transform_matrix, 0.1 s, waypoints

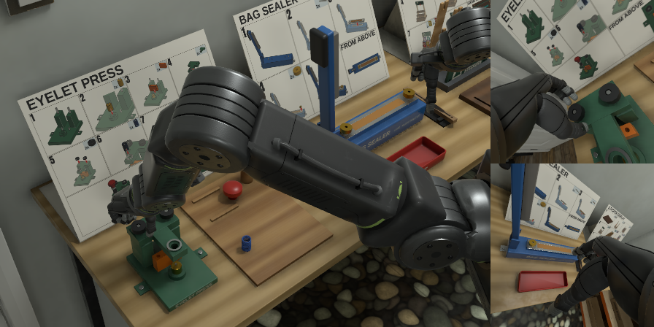R 466 89 279, 0 0 -100, 100 0 0, 81, tips 13 -10 103, 18 89 104, 3 89 105, -11 90 102, -24 88 86. L 309 619 110, 0 0 -100, -71 -70 0, 40, tips 13 -13 104, 20 -65 105, 5 -66 105, -8 -34 52, -18 -33 48. Base. Camera -425 475 939, 73 -5 -68, -5 -100 1
right matrix: 0.001 1.000 -0.002 0.466 1.000 -0.001 -0.001 0.089 -0.001 -0.002 -1.000 0.279; gripper: 0.081; thumb: 0.013 -0.010 0.103; index: 0.018 0.089 0.104; middle: 0.003 0.089 0.105; ring: -0.011 0.090 0.102; little: -0.024 0.088 0.086
left matrix: 0.705 -0.710 -0.005 0.309 -0.710 -0.705 0.000 0.619 -0.004 0.003 -1.000 0.110; gripper: 0.040; thumb: 0.013 -0.013 0.104; index: 0.020 -0.065 0.105; middle: 0.005 -0.066 0.105; ring: -0.008 -0.034 0.052; little: -0.018 -0.033 0.048
base: 0.000 0.000 0.000

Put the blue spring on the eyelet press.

right matrix: 0.001 1.000 -0.001 0.466 1.000 -0.001 0.000 0.089 0.000 -0.001 -1.000 0.279
left matrix: 0.705 -0.709 -0.005 0.309 -0.709 -0.705 0.000 0.619 -0.004 0.003 -1.000 0.117; middle: 0.005 -0.065 0.105; ring: -0.008 -0.034 0.054; little: -0.017 -0.033 0.049
base: 0.000 0.001 -0.001
